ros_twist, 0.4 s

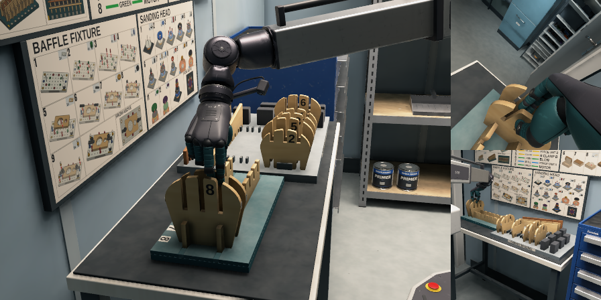R 776 397 150, 1 1 -100, 5 100 1, 14, tips 15 34 121, 23 63 123, 7 63 122, -8 29 65, -17 31 57. Base. Camera 625 1204 518, 16 -92 -36, -99 -15 -4

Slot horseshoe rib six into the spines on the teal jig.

twist: {linear: {x: -0.002, y: 0.001, z: 0.031}, angular: {x: 0.00, y: 0.00, z: 0.00}}
gripper: {position: 0.015}
thumb: {thumb_x: 0.000, thumb_y: 0.000, thumb_z: 0.000}
index: {index_x: 0.000, index_y: 0.000, index_z: 0.000}
middle: {middle_x: 0.000, middle_y: 0.000, middle_z: 0.000}
ring: {ring_x: 0.000, ring_y: 0.000, ring_z: 0.000}
little: {little_x: -0.002, little_y: 0.000, little_z: 0.002}
cmd_vel: {linear: {x: 0.000, y: 0.000}, angular: {z: 0.000}}
